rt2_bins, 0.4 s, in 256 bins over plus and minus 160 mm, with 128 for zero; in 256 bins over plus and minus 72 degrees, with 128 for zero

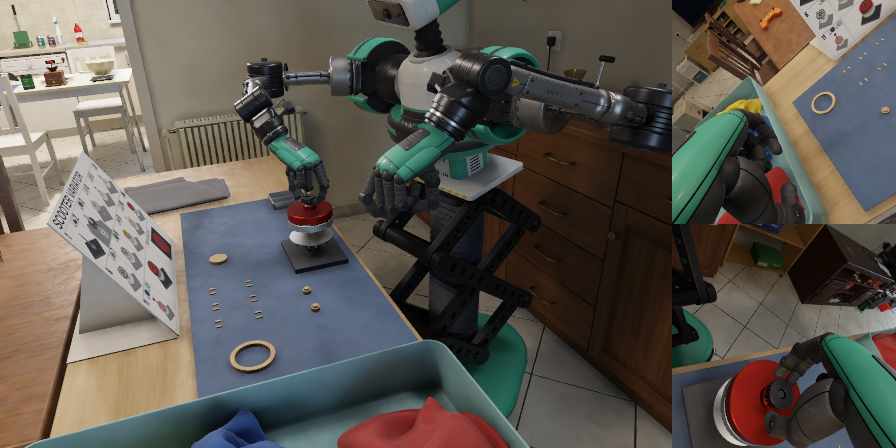R 427 2 157, 0 0 -100, -48 88 -1, 37, tips 14 21 124, 24 72 125, 6 73 126, -10 40 66, -21 39 59. L 488 399 260, 0 0 -100, -94 34 0, 20, tips 17 -22 106, 17 -71 108, 6 -44 74, -10 -40 66, -21 -39 59. Base. Camera 913 922 572, -47 -78 -43, -84 54 -6

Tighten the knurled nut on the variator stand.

0 128 127 128 129 128 206 157 128 128 128 128 128 128 128 128 128 128 128 128 128 128 128 128 128 128 128 128 128 202 128 128 128 128 128 128 128 128 128 128 128 128 128 128 128 128 128 128
